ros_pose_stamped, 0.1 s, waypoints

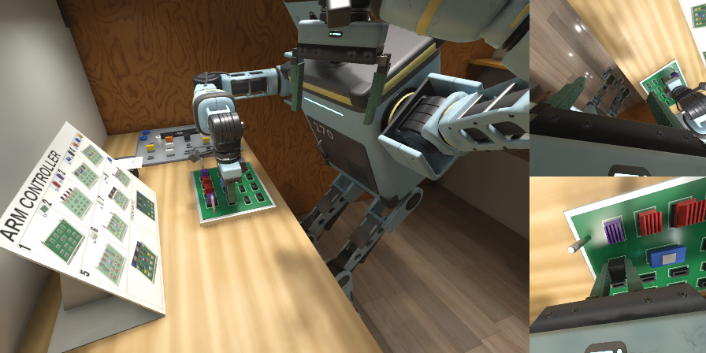R 450 -21 845, 0 -1 -100, -15 -99 1, 25. L 354 241 1160, 0 0 -100, 52 -86 0, 110. Base. Camera 630 556 1293, -38 -75 -54, -89 45 0
right_pose: {position: {x: 0.4498, y: -0.0207, z: 0.8447}, orientation: {x: 0.997, y: -0.074, z: 0.000, w: 0.004}}
right_gripper: {position: 0.0249}
left_pose: {position: {x: 0.3541, y: 0.2413, z: 1.1598}, orientation: {x: 0.963, y: 0.269, z: -0.001, w: 0.000}}
left_gripper: {position: 0.1100}
base: {forward: 0.0000, left: 0.0000, turn_left: 0.000}

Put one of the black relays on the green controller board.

right_pose: {position: {x: 0.4498, y: -0.0205, z: 0.8426}, orientation: {x: 0.997, y: -0.071, z: -0.001, w: 0.000}}
right_gripper: {position: 0.0349}
left_pose: {position: {x: 0.3540, y: 0.2407, z: 1.1599}, orientation: {x: 0.963, y: 0.269, z: -0.001, w: 0.000}}
base: {forward: -0.0003, left: 0.0000, turn_left: 0.000}
